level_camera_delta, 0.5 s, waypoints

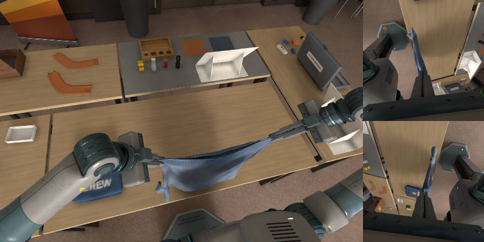R 373 600 293, -52 86 0, 23 14 -96, 3. L -23 601 195, 46 86 24, -24 -14 96, 3. Base. Camera 1253, 6 86 50, 100 -7 0

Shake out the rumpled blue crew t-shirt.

R500529502500499500497 L499528503500500500501 B500500500
